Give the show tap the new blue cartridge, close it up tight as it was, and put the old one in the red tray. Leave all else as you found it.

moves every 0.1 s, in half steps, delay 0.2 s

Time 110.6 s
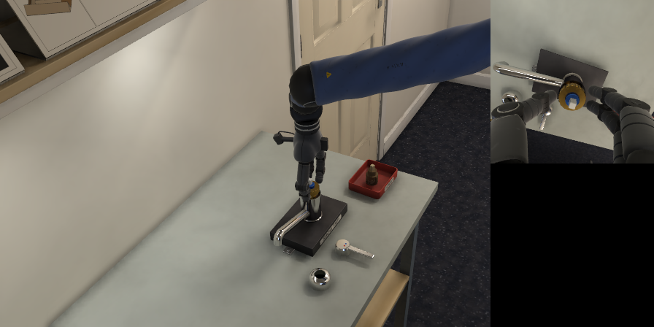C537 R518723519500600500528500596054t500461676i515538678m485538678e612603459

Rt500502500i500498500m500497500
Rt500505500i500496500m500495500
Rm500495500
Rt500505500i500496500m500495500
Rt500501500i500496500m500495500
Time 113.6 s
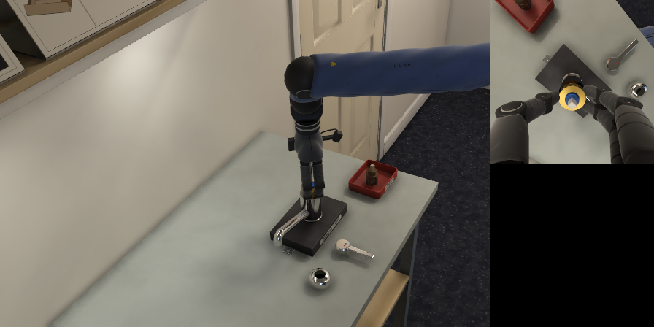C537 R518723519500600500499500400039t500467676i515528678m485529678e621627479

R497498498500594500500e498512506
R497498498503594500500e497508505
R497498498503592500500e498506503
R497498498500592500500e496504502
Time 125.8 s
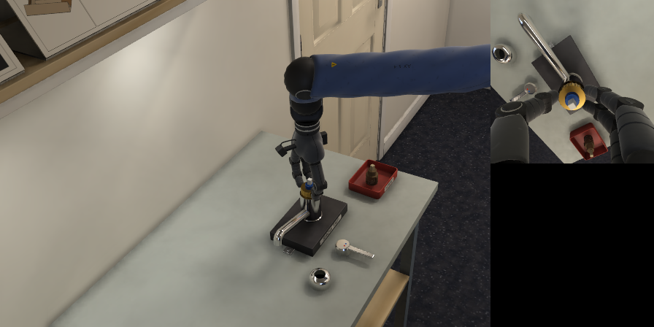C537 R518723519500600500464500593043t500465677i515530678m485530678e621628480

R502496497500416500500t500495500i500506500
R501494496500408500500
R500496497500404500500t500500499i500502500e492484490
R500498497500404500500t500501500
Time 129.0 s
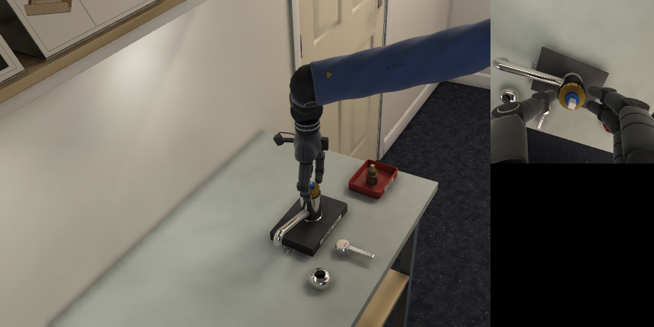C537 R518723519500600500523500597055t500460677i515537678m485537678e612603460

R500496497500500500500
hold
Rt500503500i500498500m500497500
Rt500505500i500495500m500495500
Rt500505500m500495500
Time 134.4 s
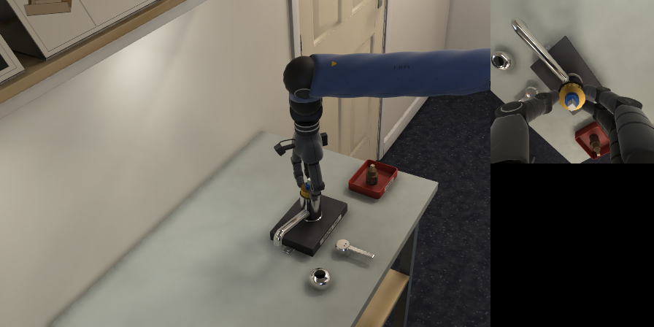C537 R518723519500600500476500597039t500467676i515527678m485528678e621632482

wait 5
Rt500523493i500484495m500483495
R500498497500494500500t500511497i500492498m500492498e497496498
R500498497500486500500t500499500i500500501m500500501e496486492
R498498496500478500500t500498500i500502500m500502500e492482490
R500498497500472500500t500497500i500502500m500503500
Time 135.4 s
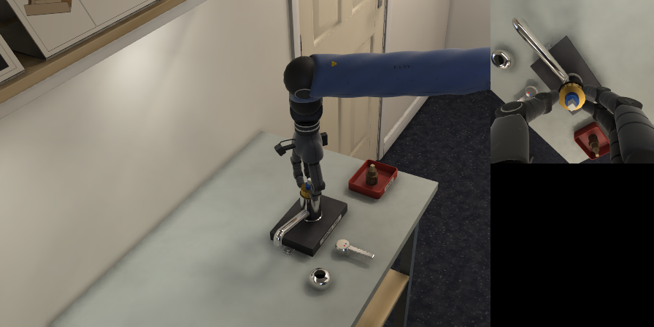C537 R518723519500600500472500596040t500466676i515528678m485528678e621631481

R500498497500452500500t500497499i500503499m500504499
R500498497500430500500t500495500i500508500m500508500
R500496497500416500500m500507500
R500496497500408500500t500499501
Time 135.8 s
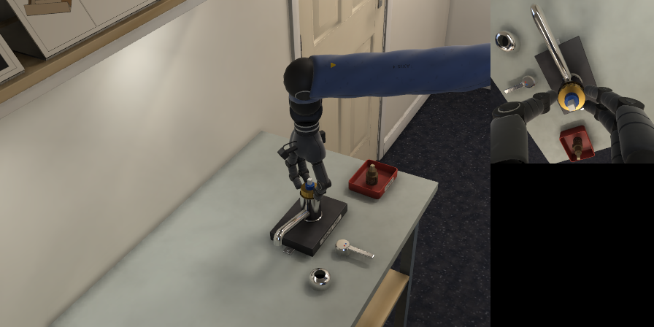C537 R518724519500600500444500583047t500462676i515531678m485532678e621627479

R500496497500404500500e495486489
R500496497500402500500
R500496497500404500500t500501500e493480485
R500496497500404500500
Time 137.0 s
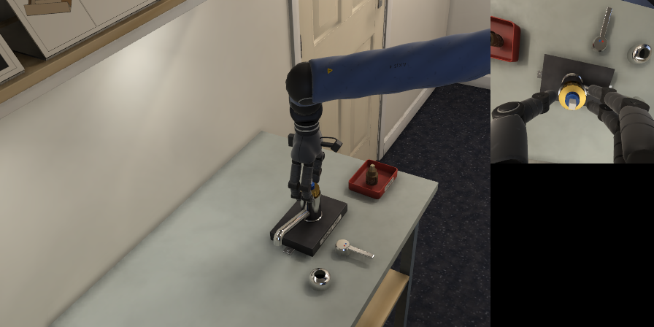C537 R518724519500600499465500406055t500461677i515538678m485538678e616613469

R501496496499400502500
R500496497502402501500
R500498497502404501500
R500496497500408500500
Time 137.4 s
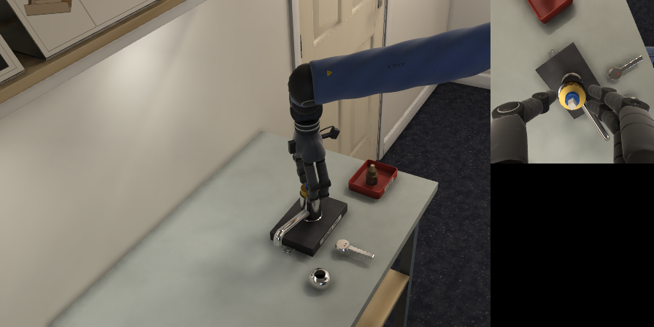C537 R518723519500600499540499408055t500461677i515538678m485538678e614607463

R501496498500408500500
R500496497500420500500
R501496498500456500500
hold
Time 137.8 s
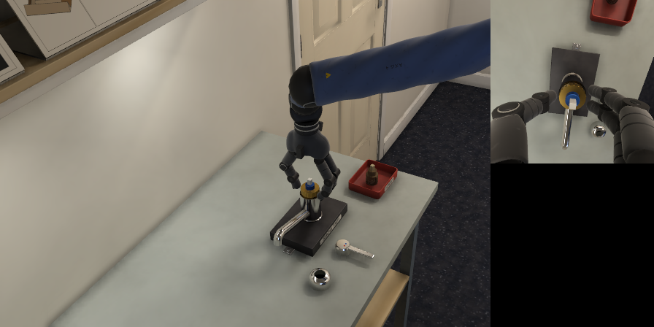C537 R518723519500600500590499456055t500461677i515538678m485538678e611603460

R501498496502498501500
hold
R500496497
hold
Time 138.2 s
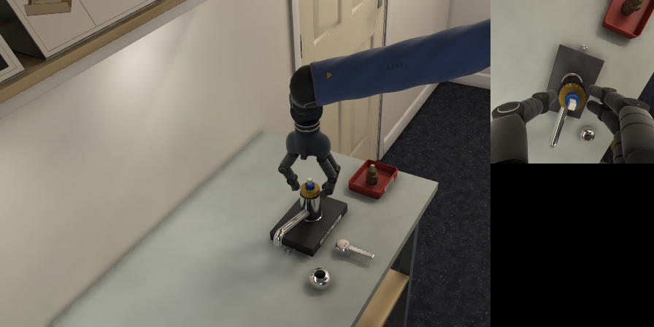C537 R518724519500600500595500468055t500461677i515538678m485538678e612603460

Rt500502500i500498500m500498500
Rt500505500i500495500m500495500
Rt500505500i500495500
Rt500505500i500495500m500495500
Rt500501500i500495500m500495500
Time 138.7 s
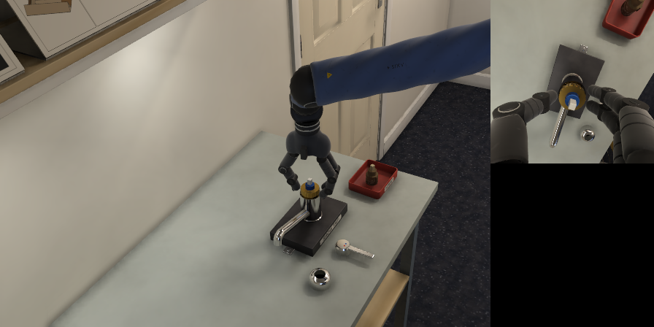C537 R518723519500600500595500468051t500462677i515536678m485536678e612603460

Ri500495500m500495500
Ri500495500m500495500
Rt500503500i500499500m500499500
Rt500512497i500493498m500493498
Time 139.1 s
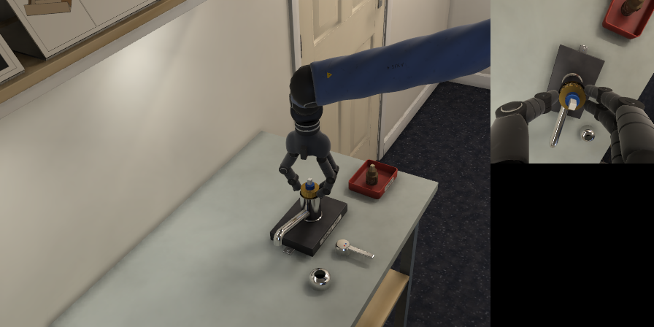C537 R518723519500600500595500468043t500464677i515530678m485531678e612603460

Rt500521494i500487496m500487496
Rt500525491i500482494m500482494
R500496497500508500500e502518518
R500496497500520500500t500524492i500482494m500482494e512532532
R500496497500540500500i500481494m500482495e517544541
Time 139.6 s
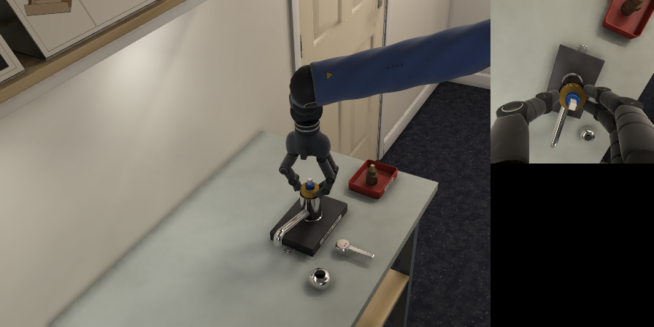C537 R518724519500600500595500468039t500467676i515529678m485529678e612603460

R500496497500560500500
R500498497500576500500
R500496497501584498500
R500498497500588500500
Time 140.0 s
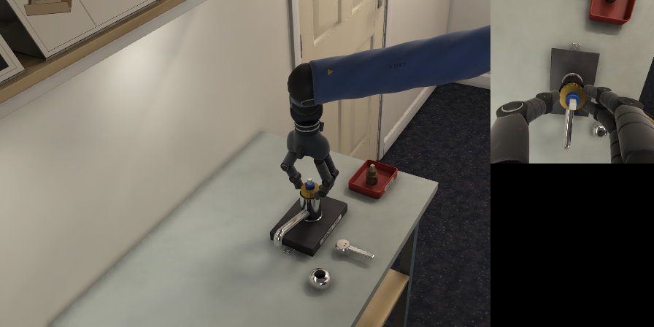C537 R518724519500600500581500442039t500468676i515528678m485529678e616610467

R498498496500590500500e506530523
R500498497500590500500
R498496496501590498500
R498496496500590500500e502526518
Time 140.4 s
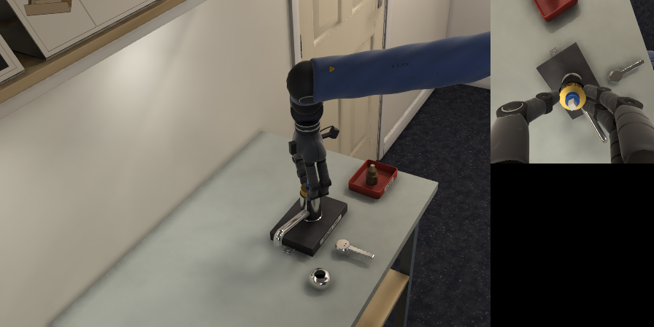C537 R518724519500600500528500404039t500468676i515528678m485529678e618616472

R498498496500590500500
R498498496500588500500
R498498496500588500500e499524516
R498498496501576498500e493504503
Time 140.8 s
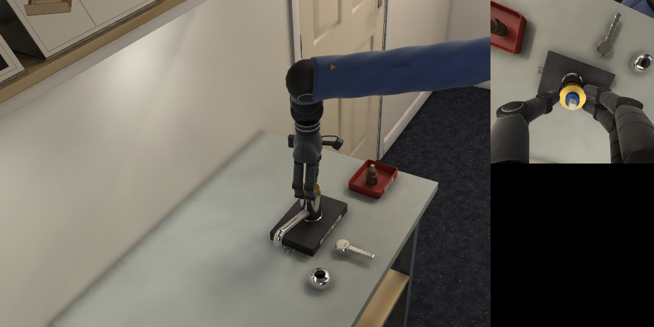C537 R518724519500600500460499408039t500467676i515528678m485529678e620621475

R498496496501558498500e492490494
R498496496500546500500
R498498496500544500500
R498498496500544500500e496502499
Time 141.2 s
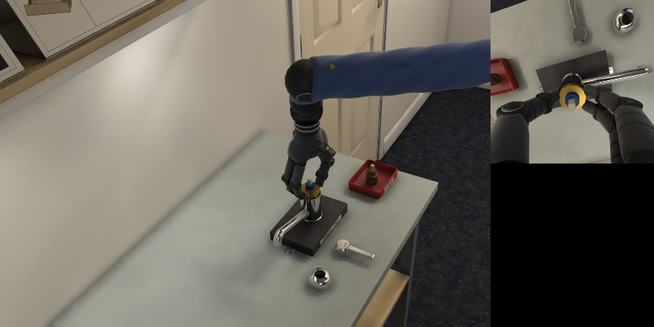C537 R518724519500600500417500444039t500467676i515528678m485528678e620622476

R498496496500544500500
R498496496500544500500e496504502
R498498496500544500500e495490494
R498498496500544500500e493490493
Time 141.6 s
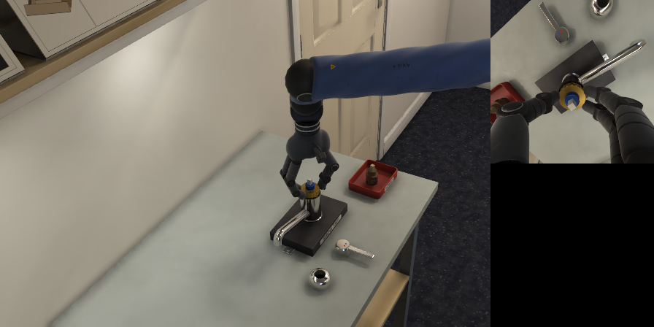C537 R518724519500600500403500475039t500467676i515528678m485528678e620623476

R498496496500544500500
R497498498500544500500
R497498498502544501500
R501498498500488500500i500484495e497502500
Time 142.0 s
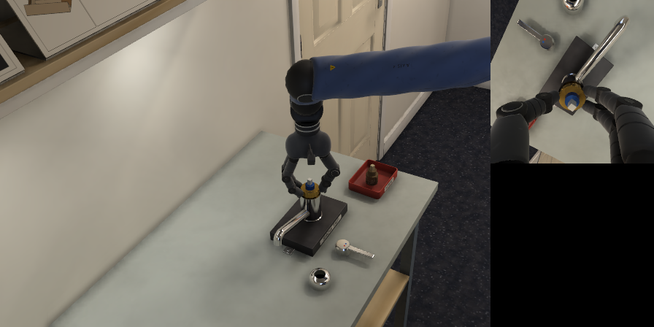C537 R518724519500600500400500508039t500467676i515528678m485528678e620621475

hold
hold
hold
hold
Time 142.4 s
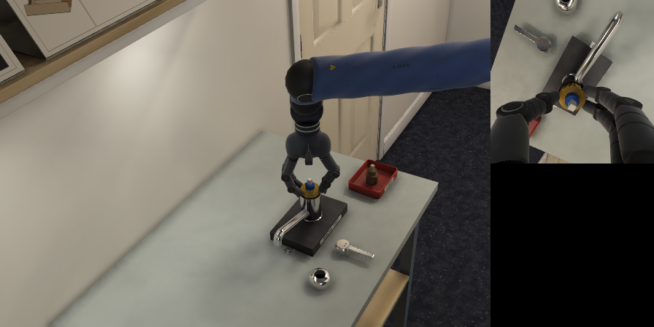C537 R518724519500600499401500512039t500467676i515528678m485529678e620622475

R500496497t500516496i500489497m500488497
R500494497t500504499i500497499m500497499
R500492497t500499500i500501500m500501500
R500490497t500498500i500502500m500502500
R500488497t500497500i500503500m500503500
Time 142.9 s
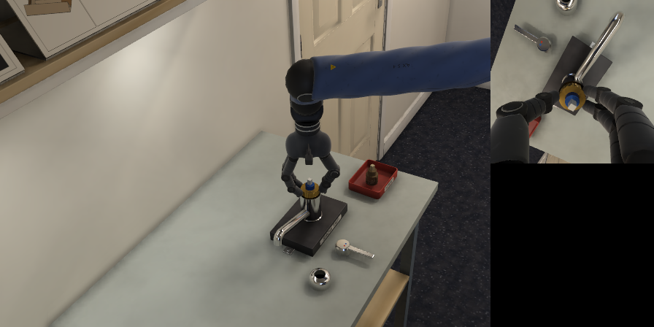C537 R518723519500600499401500512040t500466677i515528678m485529678e620622475

R500486497t500495500i500506500m500506500
R500472497t500488500i500514500m500513500
R500458497t500492500i500511500m500511500
R500448497m500507500e487466476
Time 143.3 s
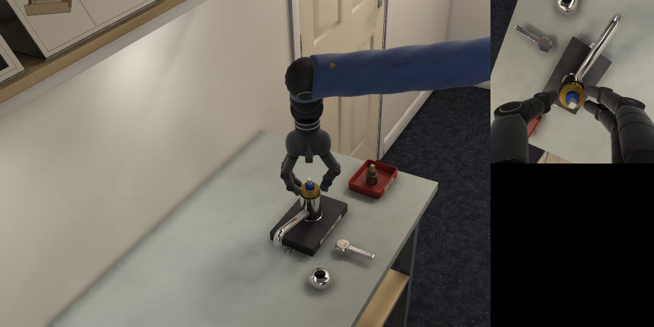C537 R518722519500600499401500511047t500463677i515532678m485533678e620621475

R499450494500498500500e482454466
R499464484501490498500e489466473
R499484473501482498500e501486488
R500498461500474500500e509494494
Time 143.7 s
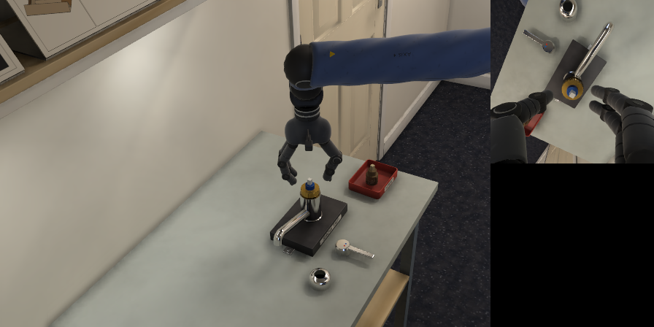C537 R518712518499600499401500511066t500455677i515543678m485543678e619613469

R500504454500468500500
R499508448500466500500
R499510448500466500500
R501514450500466500500
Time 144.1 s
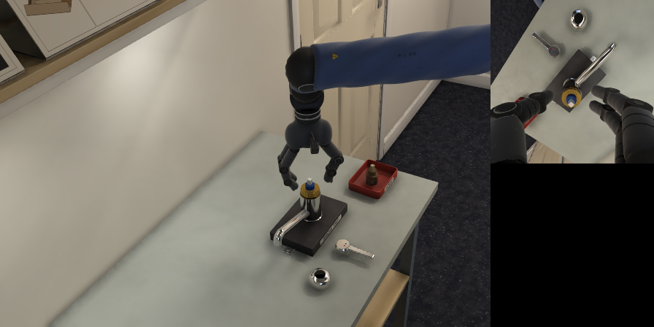C537 R518711511500600500400500492066t500455677i515543678m485543678e620610467

R501516450499466502500
R501516450497466500500e513510509
R500516451498464499500
R497518452500464500500
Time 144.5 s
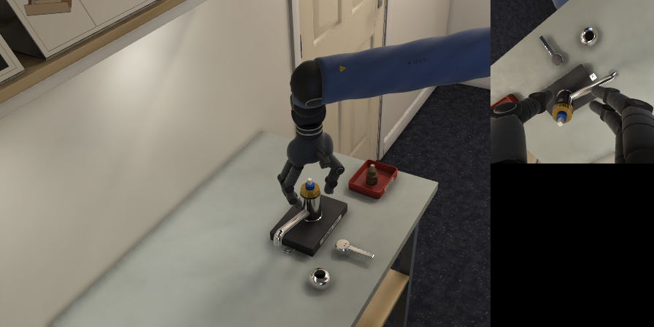C537 R518715500500600500406500466066t500455677i515543678m485543678e624609466

R498518450500466500500
R501520450500466500500
R502520452499466502500
R500522454499466502500
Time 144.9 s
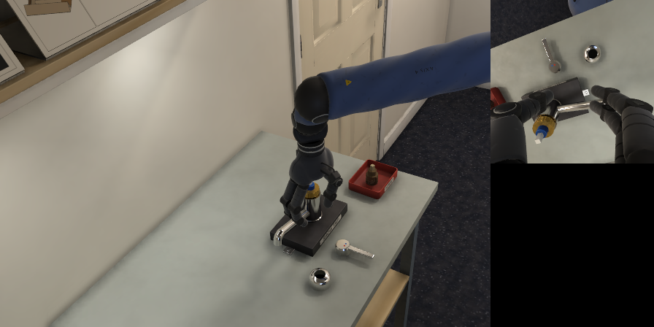C537 R518719490500600500418500442066t500455677i515543678m485543678e625610466

R500524454500466500500e497500500
R499526456498466499500e496502502
R499526456498466499500e500518514
R500528458500464500500
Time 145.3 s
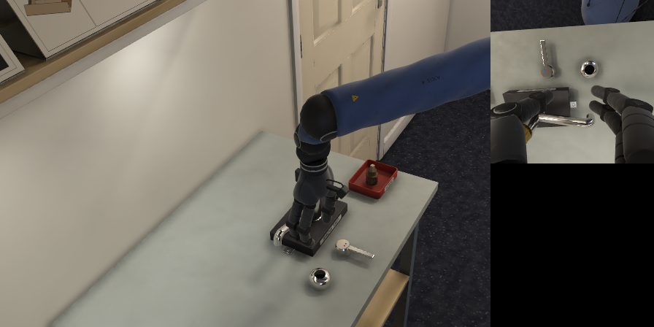C537 R518725480500600501437500423066t500455677i515543678m485543678e626610466

R500530461499464502500
R501530464499468502500
R500530468500472500500
R500528476500474500500
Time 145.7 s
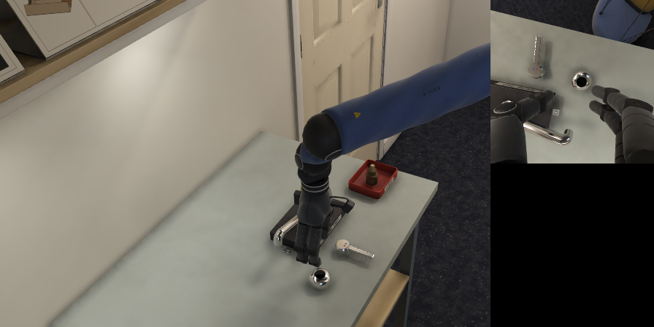C537 R518732472500600500460500408066t500455677i515543678m485543678e625612468

R500524483500478500500
R501520491500484500500
R501514496500490500500
R500506497
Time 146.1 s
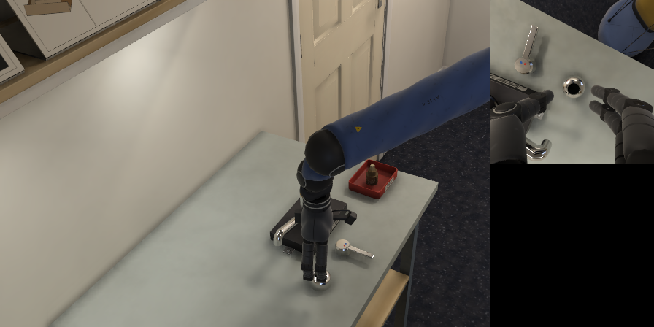C537 R518739467500600500479500402066t500455677i515543678m485543678e623614470

R500500497499498502500
Re503498500
R500496497500500500500
hold
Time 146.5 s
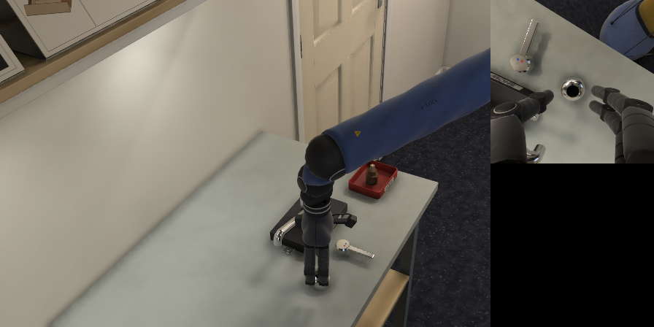C537 R518741467500600500484500401066t500455677i515543678m485543678e623615471

R500500497
R501512498
R504526498
R502534497e499540529
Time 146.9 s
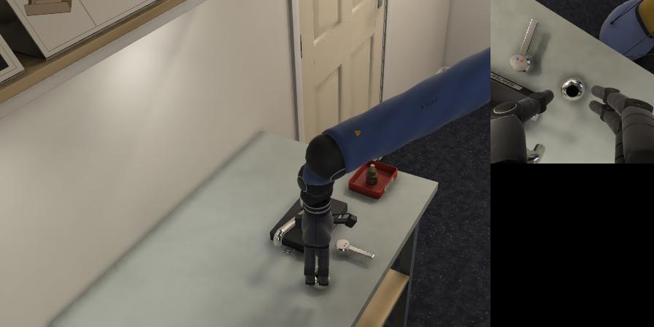C537 R518741467500600500484500401066t500455677i515543678m485543678e623614470

R502536497e500554539
R501528498e499542529
R500516497e497522515
R499506494
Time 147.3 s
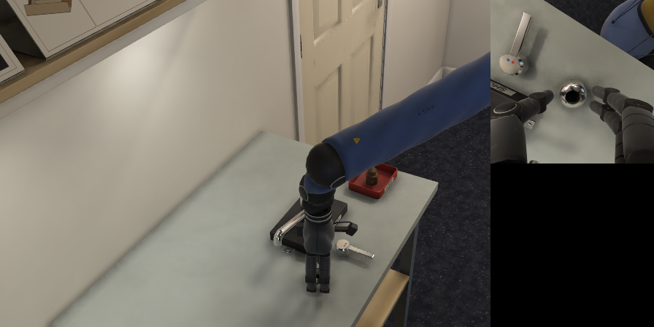C537 R519748467500600500484500401066t500455677i515543678m485543678e622621475

hold
hold
hold
hold
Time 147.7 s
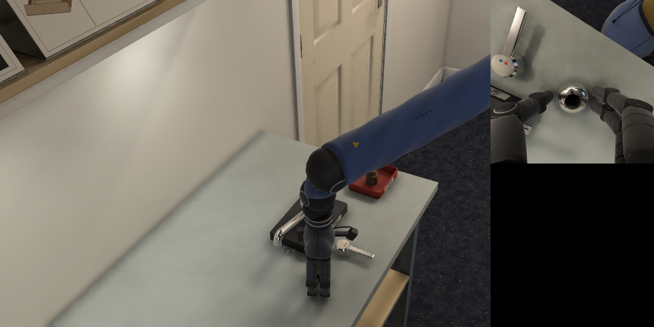C537 R519751467500600500484500401066t500455677i515543678m485543678e622623477

Rt500504500i500496500m500496500
Rt500505500i500495500m500495500
Rt500505500i500495500m500495500
Rt500505500i500495500m500495500
Rt500505500i500495500m500495500
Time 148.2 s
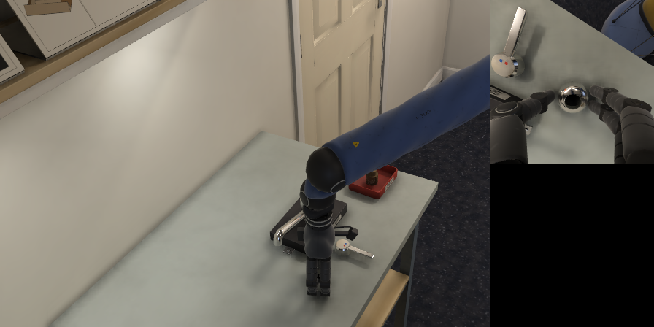C537 R519751467500600500484500401059t500458677i515540678m485540678e622623477

Rt500505500i500495500m500495500
Rt500506500i500495500m500494500
Rt500501500i500495500m500499500
Rt500505499i500496499m500496499
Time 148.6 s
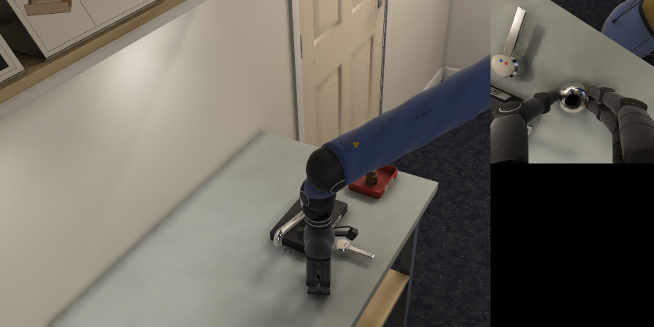C537 R519751467500600500484500401048t500464677i515534678m485535679e622623477

Rt500514496i500490497m500489497
Rt500523492i500484495m500483495
Rt500525492i500483495m500481495
Ri500482495m500481495
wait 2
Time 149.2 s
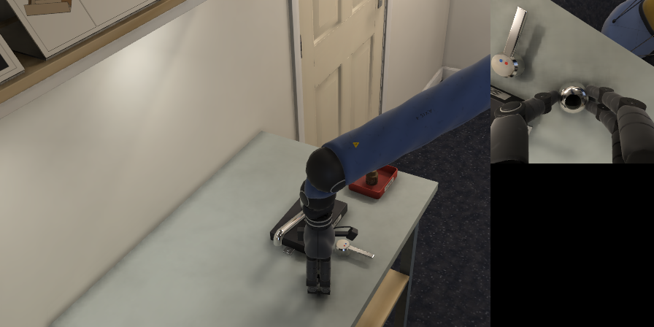C537 R519751467500600500484500401045t500465676i515533678m485534678e622623477

R500484497
R498468499500496500500
R499456502500486500500
R500448507500478500500
R499440519500472500500e513470478
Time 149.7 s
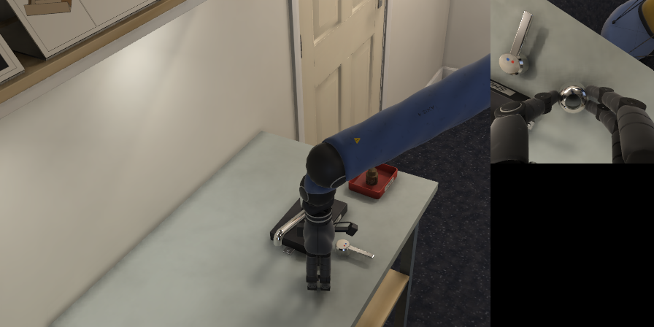C537 R519747467499600500487499401045t500465676i515533678m485534678e623622476

R498436530501466498500
R498434538501464498500
R496438544500464500500
R497444549500464500500
